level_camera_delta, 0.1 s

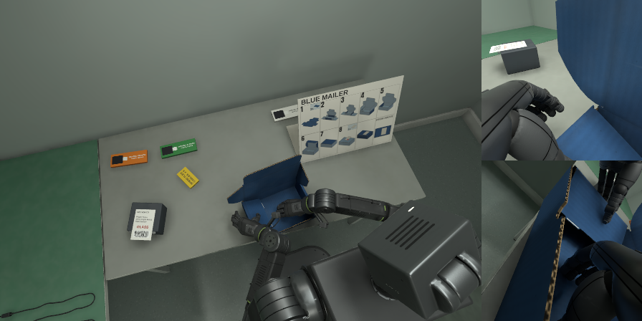R 159 1133 262, -2 99 10, -100 -1 -9, 66, tips 12 0 104, 16 78 105, 4 78 105, -10 78 102, -23 78 91. L -10 1073 247, 0 80 60, 100 6 -7, 69, tips 14 -1 105, 17 -80 105, 3 -84 105, -10 -84 102, -23 -80 90. Base. Camera 1947, -3 92 40, 100 3 0

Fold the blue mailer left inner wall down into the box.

R501506500500500500497t501502500i501499500m500500500r500500500l500501499 L503510494494489501492t498497500i500505500m500504500r500505500l499505502 B500500500
